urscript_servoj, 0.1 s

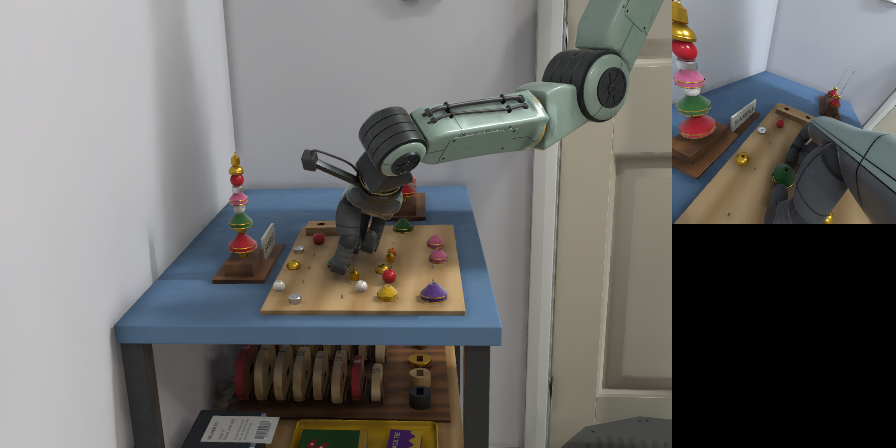R joints -45 26 64 -40 -98 129, 578 287 770, 31 5 -95, 17 -99 0, 24, tips 22 27 129, 22 86 130, 8 53 90, -13 48 79. Torso joints 655. Base. Camera 276 1308 1155, 27 -92 -29, -96 -27 -4
servoj([-0.7924, 0.4524, 1.1159, -0.6979, -1.7189, 2.2469])
rq_move(202)
set_thumb([0.022, 0.027, 0.129])
set_index([0.022, 0.086, 0.130])
set_middle([0.008, 0.053, 0.090])
set_ring([-0.013, 0.048, 0.079])
set_torso([0.655])
set_base([0.000, 0.000, 0.0000])

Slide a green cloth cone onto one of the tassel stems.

servoj([-0.7922, 0.4530, 1.1117, -0.6971, -1.7159, 2.2493])
set_index([0.022, 0.085, 0.130])
set_base([0.000, 0.000, -0.0001])
